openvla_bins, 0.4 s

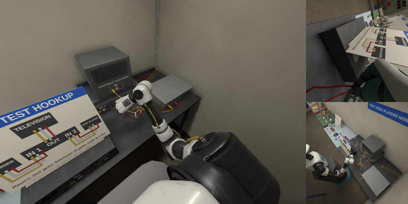R -186 57 621, -41 29 86, -70 51 -50, 0, tips 15 43 125, 17 52 126, 7 45 63, -10 43 56, -22 42 51. Base. Head -38 45. Camera 668, 1 -69 -73

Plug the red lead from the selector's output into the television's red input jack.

132 134 131 129 126 126 0 128 128 128 128 128 128 128 128 128 128 128 128 128 128 128 128 128 128 128 128
